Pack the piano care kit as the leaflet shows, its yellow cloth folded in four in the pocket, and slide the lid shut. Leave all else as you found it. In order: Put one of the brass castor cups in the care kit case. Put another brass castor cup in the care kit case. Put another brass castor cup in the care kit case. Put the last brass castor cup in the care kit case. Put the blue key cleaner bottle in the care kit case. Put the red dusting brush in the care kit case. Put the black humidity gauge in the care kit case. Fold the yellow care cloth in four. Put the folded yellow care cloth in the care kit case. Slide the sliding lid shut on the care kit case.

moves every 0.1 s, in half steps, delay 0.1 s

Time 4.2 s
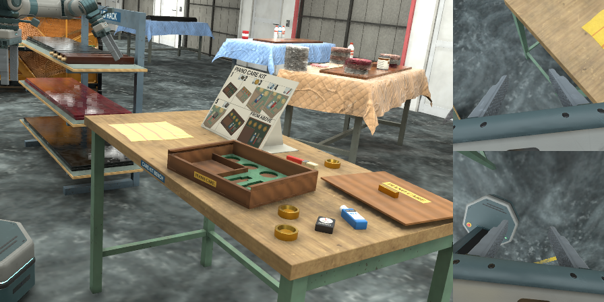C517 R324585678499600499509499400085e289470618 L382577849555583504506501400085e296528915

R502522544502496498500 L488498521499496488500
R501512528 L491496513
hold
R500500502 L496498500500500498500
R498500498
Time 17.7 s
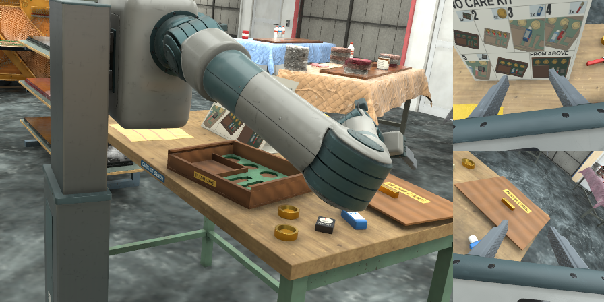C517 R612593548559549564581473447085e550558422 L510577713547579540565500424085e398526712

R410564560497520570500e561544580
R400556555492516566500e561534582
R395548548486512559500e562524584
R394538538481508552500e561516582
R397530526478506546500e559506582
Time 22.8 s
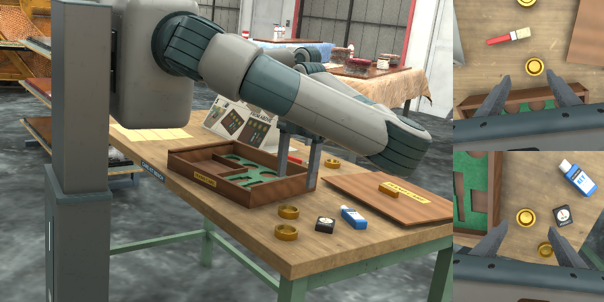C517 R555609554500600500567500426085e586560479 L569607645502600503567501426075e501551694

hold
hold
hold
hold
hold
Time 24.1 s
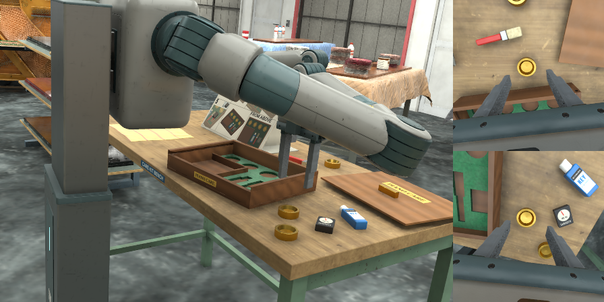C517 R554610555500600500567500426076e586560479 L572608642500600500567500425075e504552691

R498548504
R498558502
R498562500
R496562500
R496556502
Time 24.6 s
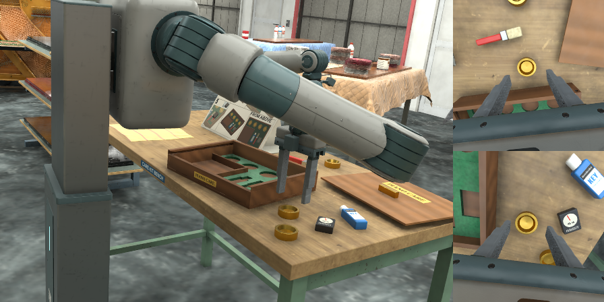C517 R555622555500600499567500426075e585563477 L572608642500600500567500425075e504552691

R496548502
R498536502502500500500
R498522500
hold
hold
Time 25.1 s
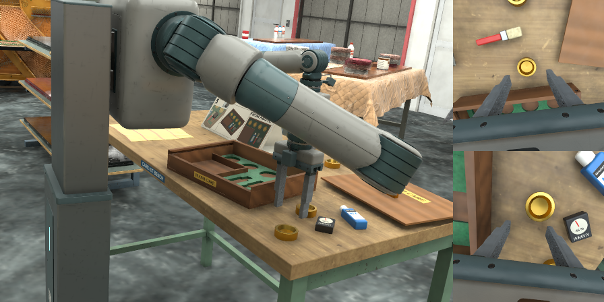C517 R554631555499600500567501426075e582568476 L572608642500600500567500425075e504552691

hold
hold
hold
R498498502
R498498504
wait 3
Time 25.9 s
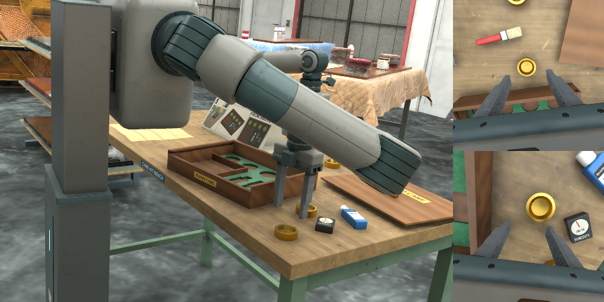C517 R554631556499600500567501426075e582568476 L572608642500600500567500425075e504552691

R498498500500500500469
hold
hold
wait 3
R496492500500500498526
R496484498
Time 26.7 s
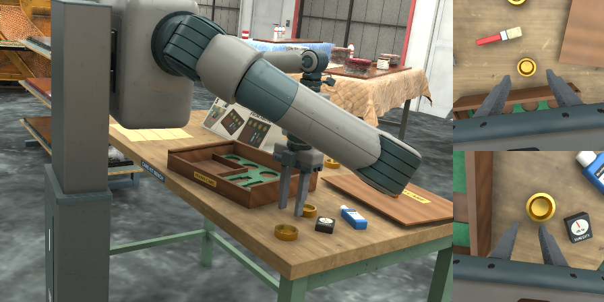C517 R554631556499600500567501426044e582568476 L572608642500600500567500425075e504552691

R498476498
R498470498
R502468500
R508468505
R519476510
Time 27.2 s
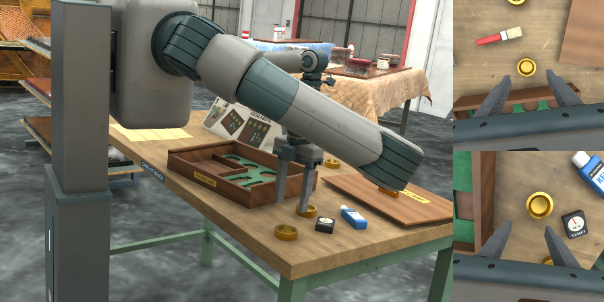C517 R554626555500600500567500426070e583566476 L572608642500600500567500425075e504552691

R529486513
R537494516
R541496516
R539502516
R533508513
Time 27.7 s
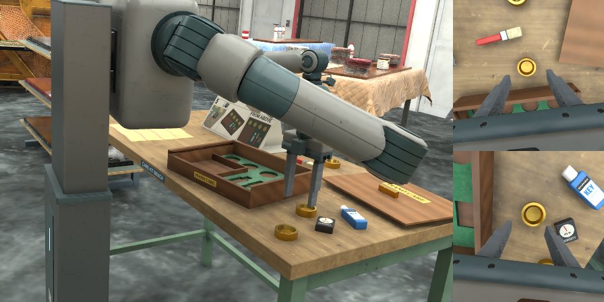C517 R561623558500600500567500426070e585563477 L572608642500600500567500425075e504552691

R521518510
R512526505
R504532502
R500532500500500498500
R496526500
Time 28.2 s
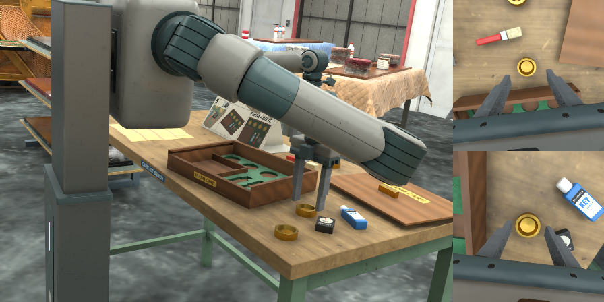C517 R566627560500600500567500426070e584565478 L572608642500600500567500425075e504552691

R496522500
hold
hold
R500500500
hold
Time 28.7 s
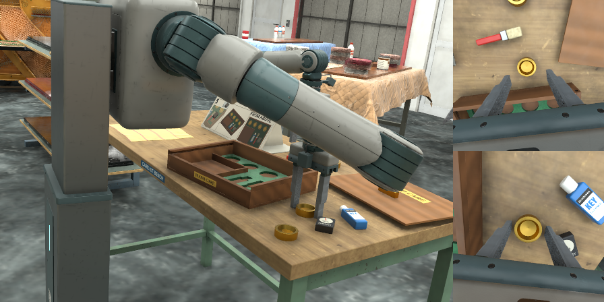C517 R565632560500600500567500426070e583567477 L572608642500600500567500425075e504552691

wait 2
R498498500500500500497
hold
R498498500500500500497
hold
R498498500500500500497
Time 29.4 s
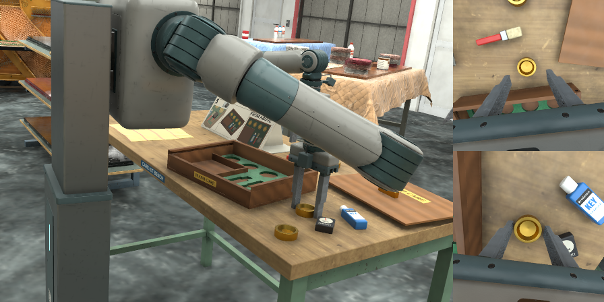C517 R566632560500600500567500426065e583567477 L572608642500600500567500425075e504552691

hold
R498498500500500500497
hold
R498498500500500500497
hold
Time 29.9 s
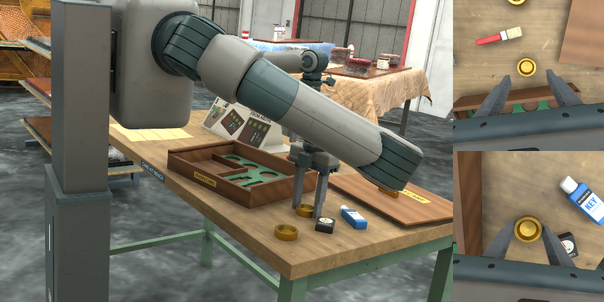C517 R566632560500600500567500426056e583567477 L572608642500600500567500425075e504552691

R498498500500500500497
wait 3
R498486500e506488505
R498470500e509480507
R498452500
R496438500
R498424502
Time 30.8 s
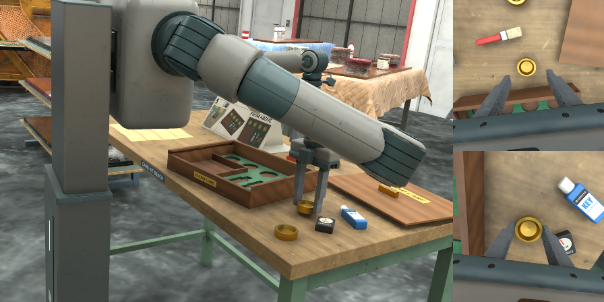C517 R566628560500600500567500426056e584564478 L572608642500600500567500425075e504552691

R496414504
R493416511
R488426523
R484448543e520468560
R480468562e523462578
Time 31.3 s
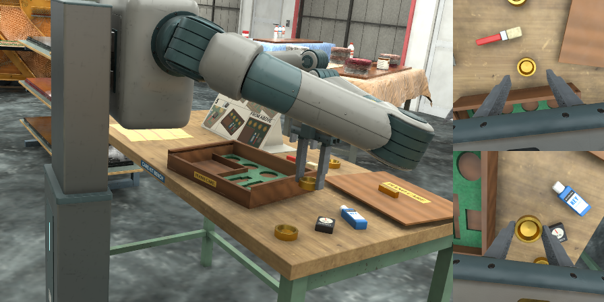C517 R565612562500600500567500426056e588557482 L572608642500600500567500425075e504552691

R475484578e521466592
R470492588
R467496591
R467498591
R467498589
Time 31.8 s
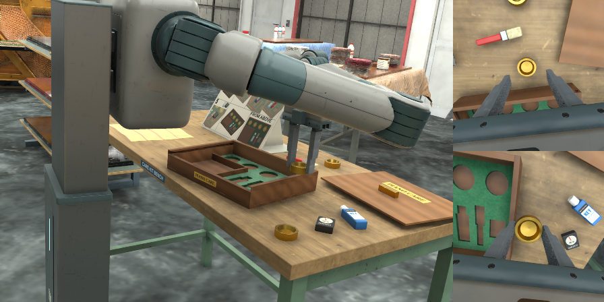C517 R561608576500600500567500426056e592551501 L572608642500600500567500425075e504552691

R469498590
R469498590
R469500590
R471500590
R471500590
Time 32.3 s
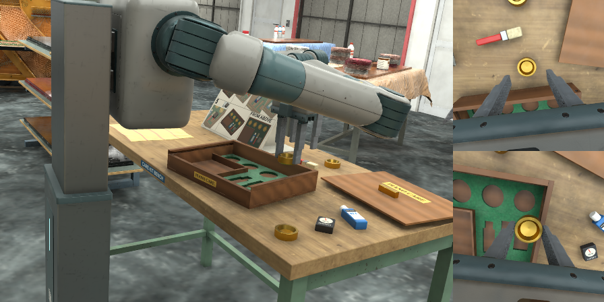C517 R554608598500600500567500426056e590553523 L572608642500600500567500425075e504552691

R471498590
R470500586
R473504572
R482506544
hold
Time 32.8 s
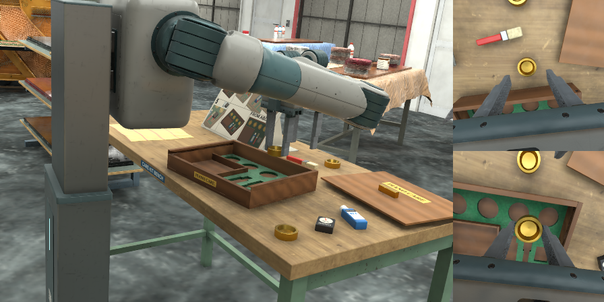C517 R548609617500600499567500426056e584553542 L572608642500600500567500425075e504552691

hold
hold
hold
hold
hold
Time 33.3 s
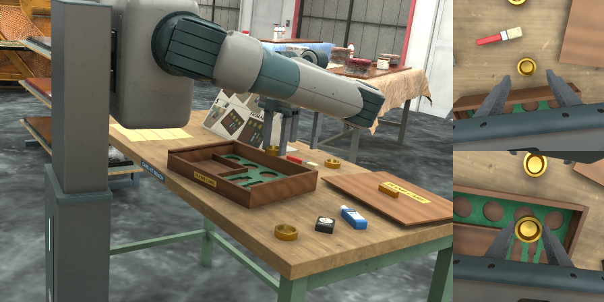C517 R547610620500600500567500426056e583553544 L572608642500600500567500425075e504552691

hold
hold
R500498496
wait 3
R496500500 L507498507500504500495
R494504501 L517500516500512500500
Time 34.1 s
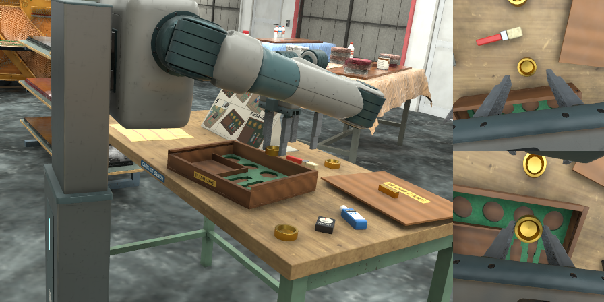C517 R547610620500600500567500426056e583553544 L572608642500600500567500425075e504552692

R493508505 L528502527500520500500
R491510507 L537504534500526500500
R491514509 L546506543500532500500
R489518509 L552506547502536500500
R491522507 L558508550502540500500
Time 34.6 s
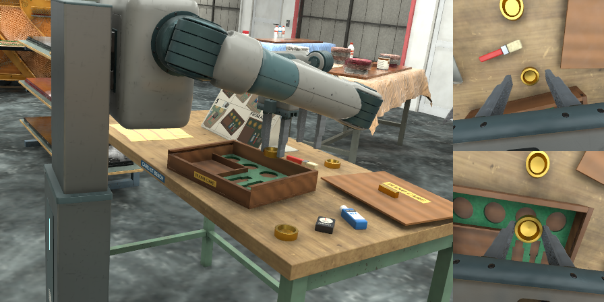C517 R546612621500600500567500426056e582555546 L578609648500600500555500416070e505550691

R494524503 L561508552502540498500
R496526502 L563508554500542498500
R498526500 L563508556500542498500
R498526500 L563508558500542498500
R498526498 L561508556502540498500
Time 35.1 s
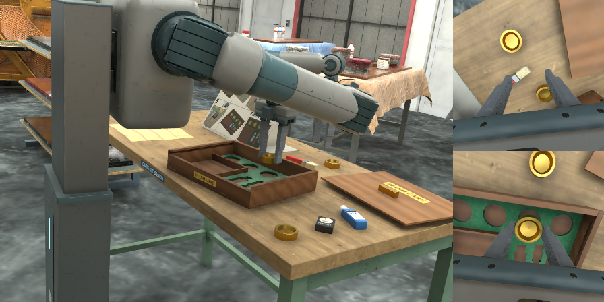C517 R545617623500600500567500426056e581558547 L592611660499600499527500404070e511548686

R498524498 L553506551502536498500
R498520498 L546504545502532498500
R498516498 L537504538502526498500
R498512498 L529502529502520498500
L518500518502512498500
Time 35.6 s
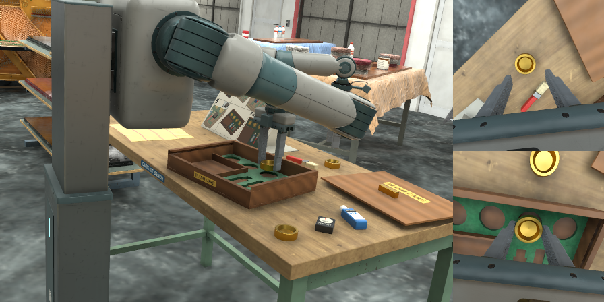C517 R545623623500600500567500426056e580561546 L603613672499600500501500400070e519545678

hold
hold
hold
hold
hold
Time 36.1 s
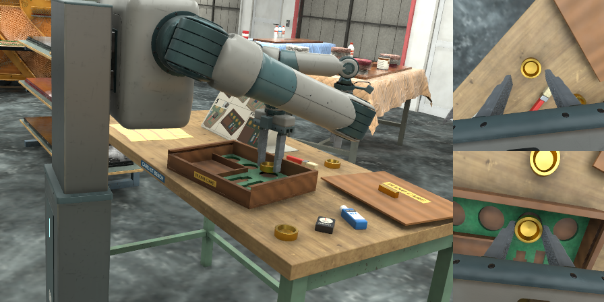C517 R545624623500600500567500426056e580562546 L606614674500600500495500400070e521544676

L496498496
L497496494
hold
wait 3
R500500498
R500504496
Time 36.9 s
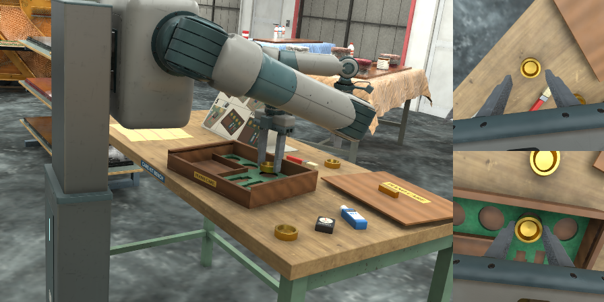C517 R545624623500600500567500426056e580562546 L606614674500600500496500400070e520544676

R500508496
R500510496
R500512498
R500512498
R498512498
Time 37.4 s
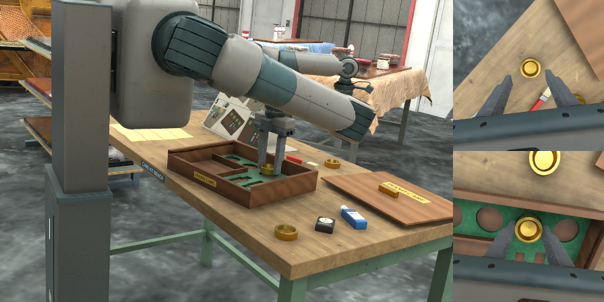C517 R545626622500600500567500426056e579563545 L606614674500600500496500400070e520544676

R498512498
R498510498e500498502
Re500496502
hold
R498498498
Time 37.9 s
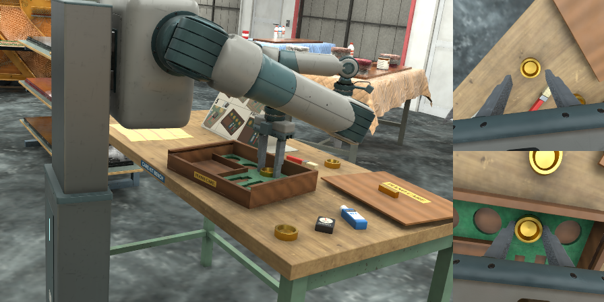C517 R545629622500600500567500426056e579563545 L606613674500600500496500400070e520544676

hold
hold
hold
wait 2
R498498498500500500509
hold
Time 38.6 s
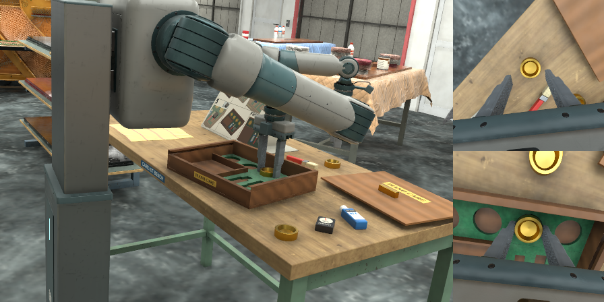C517 R545629622500600500567500426060e579563545 L606614674500600500496500400070e520544676

hold
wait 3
R498484498
R498466498
R498444500
R500430496
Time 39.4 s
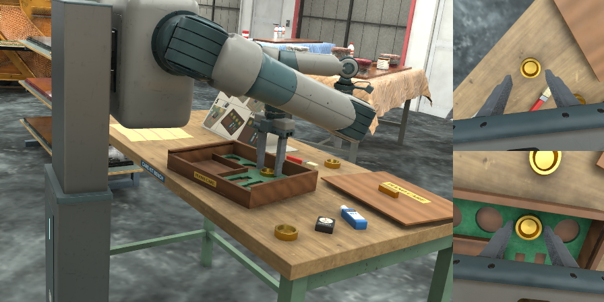C517 R545626622500600500567500426065e580562545 L606614674500600500496500400070e520544676

R502426484500496500500
R507428469500492500500
R511448443498484500500
R516468419498478500500
R520488397498472500500
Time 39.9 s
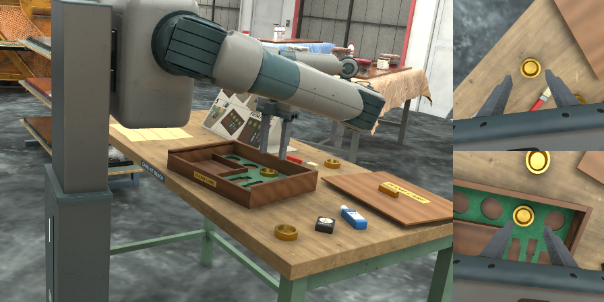C517 R546612617500600500571500430065e583555543 L606614674500600500496500400070e520544676

R523498388500470500500
R521504385500468500500
R519506385500468500500
R521506385498468500500
R523506386498470500500
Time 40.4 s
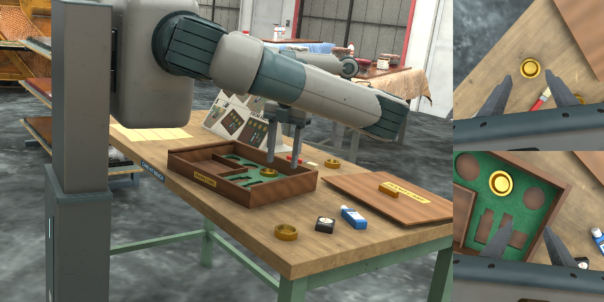C517 R551611596501600501584500446065e590554521 L606614674500600500496500400070e520544676

R523506384498470500500
R521506383498470502500
R521504383498468502500
R519502385498468500500
R520502389498470500500
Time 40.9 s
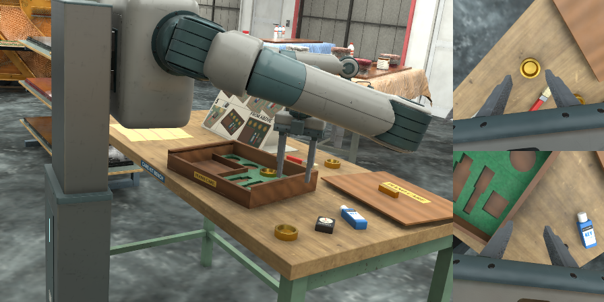C517 R556613571500600501594500467065e591553494 L606613674500600500496500400070e520544676

R520504395500470500500
R519504405500474500500
R516504415498476500500
R513502431498480500500
R509500447498486500500
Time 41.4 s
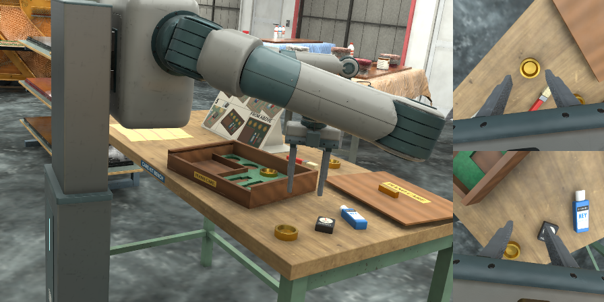C517 R560614549500600501599500488065e586549468 L606613673500600501496501400070e520544676

R505498466500492500500
R502498484500496500500
hold
hold
hold
hold
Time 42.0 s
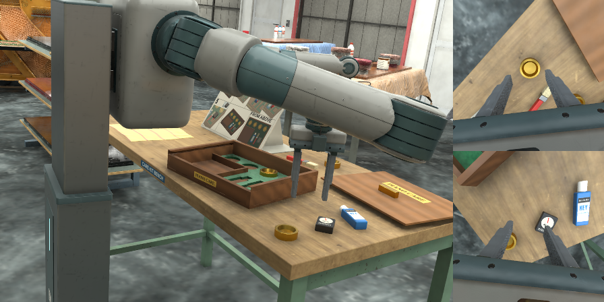C517 R562614541500600500600500495065e583547459 L606613673500600501496501400070e521544676

hold
R496498504
hold
hold
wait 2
L496508500
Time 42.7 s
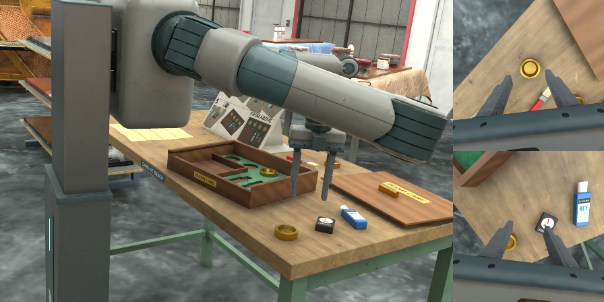C517 R562614542500600500600500495065e583547460 L606613673500600501496501400070e521544676

L496518498
L496532496
L496540496
L496546496500502498500
L496550498
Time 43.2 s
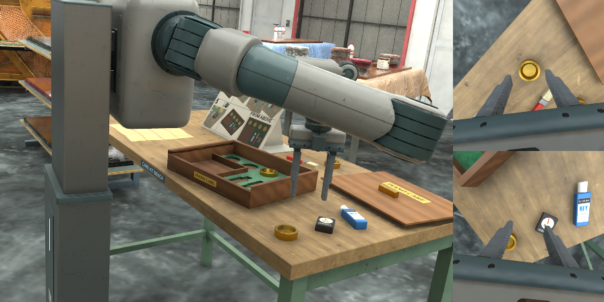C517 R562614542500600500600500495065e583547460 L606619673500600501496500400070e521547675

L496550498
L496550500
L496542500
L498532500
L498518500
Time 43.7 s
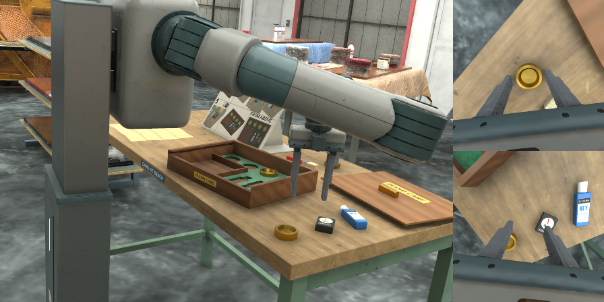C517 R562614542500600500600500495065e583547460 L606630673500600501495501400070e520552673

hold
hold
L496498500
hold
L496498500498500500497
hold
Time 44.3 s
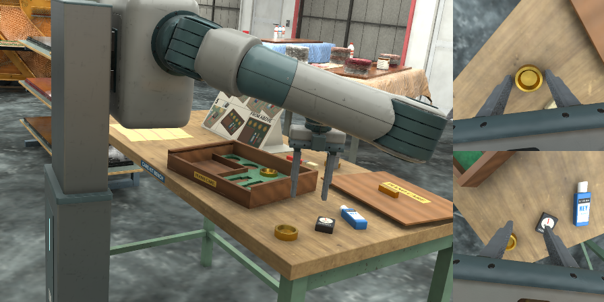C517 R562614542500600500600500495065e583547460 L606632673500600501495501400069e521554672

L496498500500500500497
hold
L496496500500500500497
hold
L498496500500500500497
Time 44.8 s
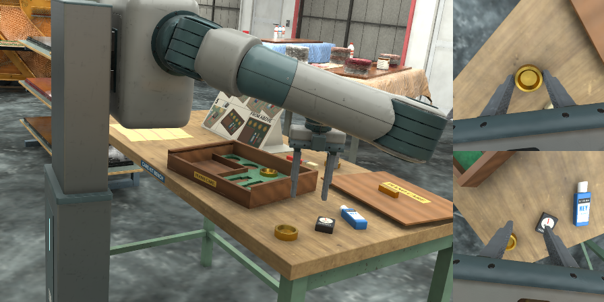C517 R562614542500600500600500495065e583547460 L606632673500600500495500400061e521554672

L498498500
L498498500500500500497
hold
L496498502500500500497
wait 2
L496498500500500498497
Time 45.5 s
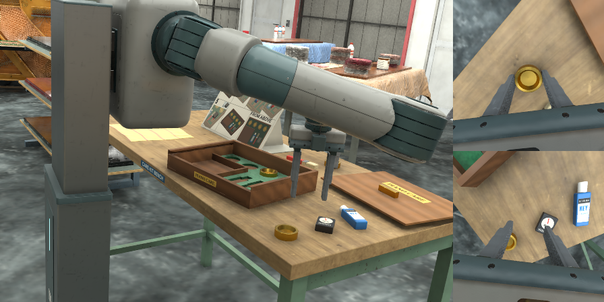C517 R562614542500600500600500495065e583547459 L606632673500600500495500400056e521554672

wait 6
L496498502
hold
hold
L498486502
L498470502
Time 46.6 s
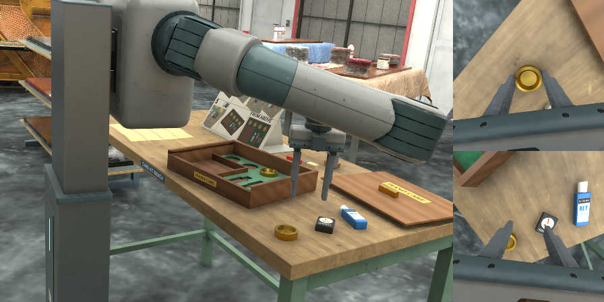C517 R562614542500600500600500495065e583547459 L606632673501600500495500400056e520554673

L498450500
L496438498
L490430495
L480426494e496464524
L463436488
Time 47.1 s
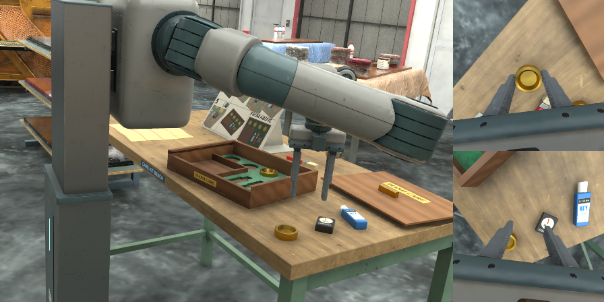C517 R562614542500600500600500495065e583547460 L606621672501600500495500400056e520550675

L444452481
L426468475
L416480470
L411486465
L407488463498500502500
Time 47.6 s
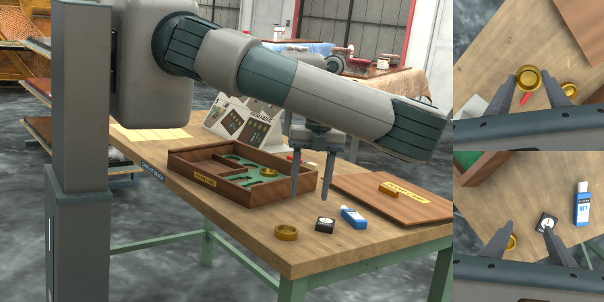C517 R562614542500600500600500495065e583548459 L593612668501600501495501400056e510547687

L407488461e450506541
L407486461
L407486461
R498498500 L407486463
L407490467
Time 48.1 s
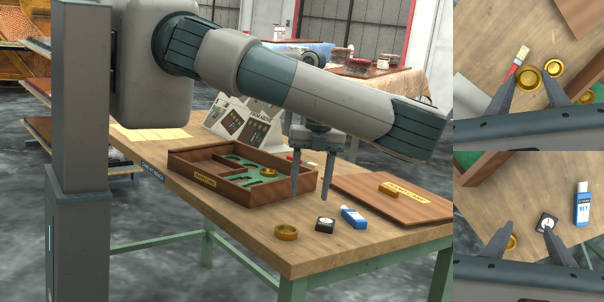C517 R562614542500600500600500495065e583548459 L573610660501600501495501400056e498549697

L406492473
L406492479
L407492487
L402496493
L398500496
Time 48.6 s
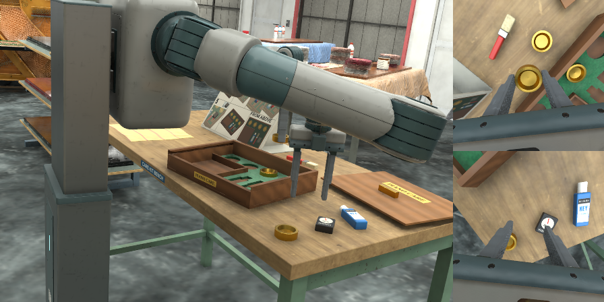C517 R562614542500600500600500495065e583548459 L554608655501600500495501400056e486550704

L398500500
L397500502e429496529
L399498503e429492527
L401498501e429492525
L406502499e432494522
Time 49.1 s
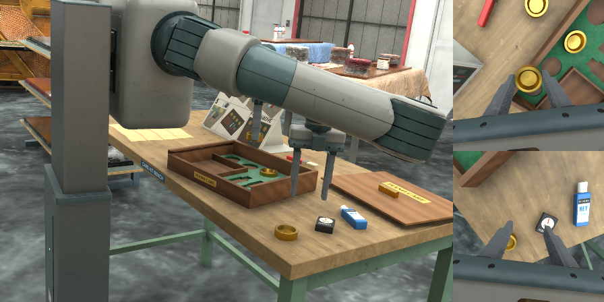C517 R562614542500600500600500495065e583548459 L532608655501600500495500400056e470550711

Re502496504 L412508500
L430526501
L450544501
L474558500500500502500
L488560499
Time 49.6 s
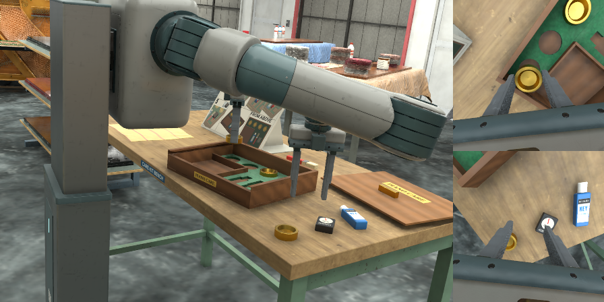C517 R562614542500600500600500495065e583547460 L517614655501600500495500400056e456551715

L496554498500500502500
L500542498
L500526498
hold
hold
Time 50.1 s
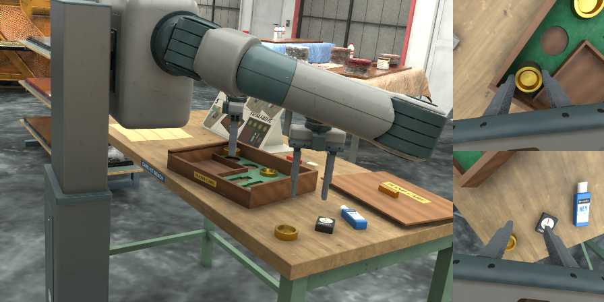C517 R562614542500600500600500495065e583547460 L516624655500600500495500400056e454556713

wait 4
L500502498
L502506498
L502510498
L502512498
L500512498
